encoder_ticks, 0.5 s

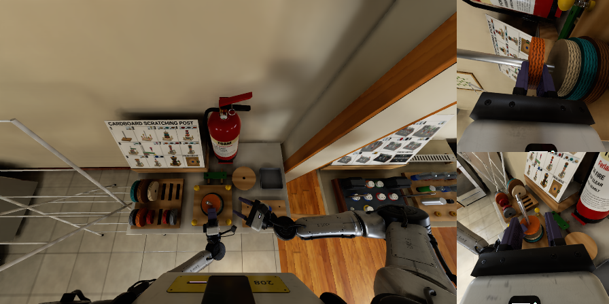R joints 33 51 -105 133 -56 -31 86, 232 -43 282, 42 86 -28, 90 -44 0, 42. L joints -19 13 -56 77 -113 -74 35, 217 83 90, 99 13 1, 1 0 -100, 17. Torso joints 538. Base. Head 0 69. Camera 216 0 913, 36 0 -93, 0 -100 0
2427,2624,855,3557,1411,1696,3026,42,1827,2191,1411,2929,763,1209,2447,17,538,0,0,2048,2049,2831

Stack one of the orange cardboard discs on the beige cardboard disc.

2428,2625,856,3558,1410,1697,3026,42,1841,2177,1408,2881,759,1200,2475,12,538,0,0,2048,2049,2831
